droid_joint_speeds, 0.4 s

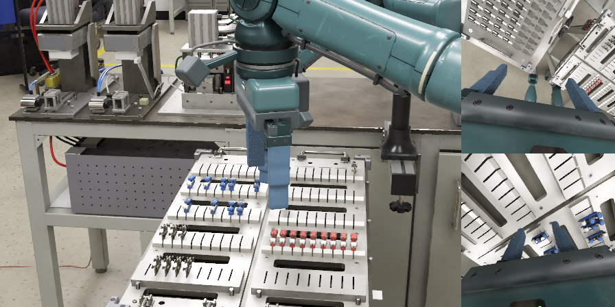R joints 100 76 -124 103 -93 66 -114, 394 -418 864, 0 1 -100, 63 77 1, 50. L joints 100 31 -81 77 -85 106 -133, 530 174 1118, 0 0 -100, 0 -100 0, 110. Torso joints 415. Base. Camera 681 889 1432, -14 -92 -37, -99 16 -2

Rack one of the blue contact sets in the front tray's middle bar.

[-0.19, -0.14, 0.02, -0.38, 0.12, -0.17, -0.98, 0.54, 0.00, 0.00, 0.00, 0.00, 0.00, 0.00, 0.00, 0.00, 0.000, 0.000, 0.000, 0.000]
